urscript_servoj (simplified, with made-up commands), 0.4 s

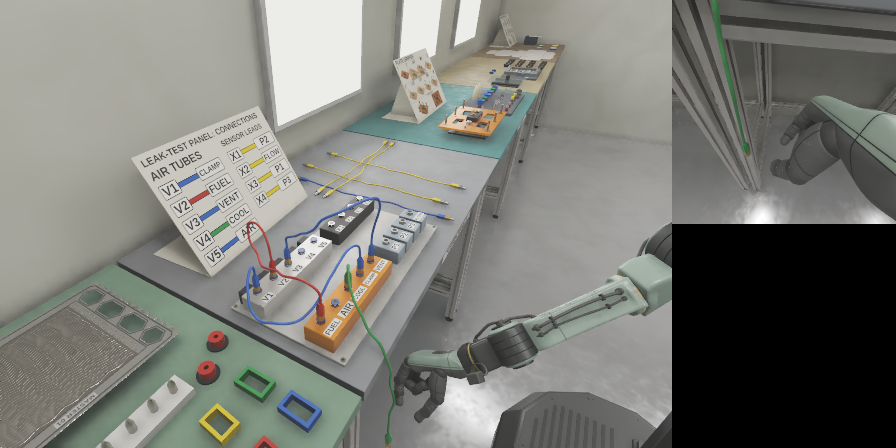R joints -43 4 62 -35 -29 93, 492 342 638, 10 48 -87, 97 -25 -3, 17, tips 19 31 149, 20 81 150, 8 53 89, -13 48 80. Torso joints 692. Base. Camera 373 808 1410, 45 -70 -55, -85 -53 -2
servoj([-0.7435, 0.0689, 1.0873, -0.6058, -0.4995, 1.6205])
rq_move(217)
set_thumb([0.019, 0.031, 0.149])
set_index([0.020, 0.081, 0.150])
set_middle([0.008, 0.053, 0.089])
set_ring([-0.013, 0.048, 0.080])
set_torso([0.692])
set_base([0.000, 0.000, 0.0000])

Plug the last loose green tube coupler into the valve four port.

servoj([-0.7444, 0.2388, 0.8222, -0.4837, -0.3537, 1.3611])
